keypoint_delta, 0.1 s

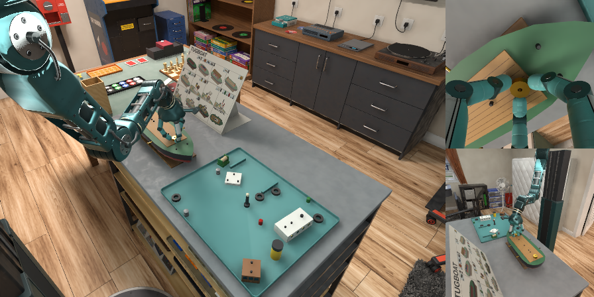R -190 649 883, -1 100 0, -50 0 -87, 24, tips 0 -20 152, 18 10 152, -17 10 152. Base. Camera 1586, 0 63 78, 100 0 0

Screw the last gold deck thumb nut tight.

R500501501492499485510499516t500508496i488493494m511494494 B500500500
